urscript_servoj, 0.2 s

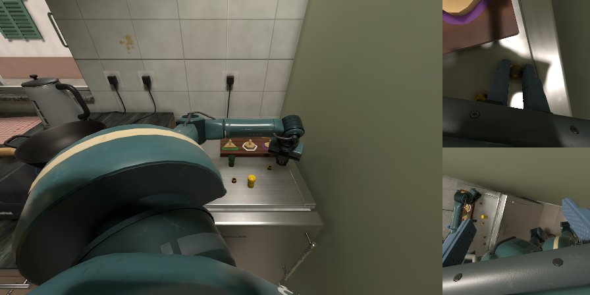R joints 31 132 44 97 -27 99 -126, 187 -237 580, 60 31 -74, -2 -92 -40, 110. L joints 55 57 -59 95 -126 84 66, 528 373 17, 29 18 -94, 54 -84 0, 17. Torso joints 379. Base. Head 60 38. Camera 72 75 469, 39 68 -62, 87 -50 0
servoj([0.5338, 2.2986, 0.7734, 1.6858, -0.4789, 1.7198, -2.1913]) # right
rq_move(0) # right
servoj([0.9527, 1.0005, -1.0214, 1.6640, -2.2025, 1.4609, 1.1482]) # left
rq_move(217) # left
set_torso([0.379])
set_base([0.000, 0.000, 0.0000])
set_head([1.0477, 0.6645])

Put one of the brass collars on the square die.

servoj([0.9678, 1.0045, -1.0138, 1.6664, -2.1909, 1.4785, 1.1394]) # left
rq_move(255) # left
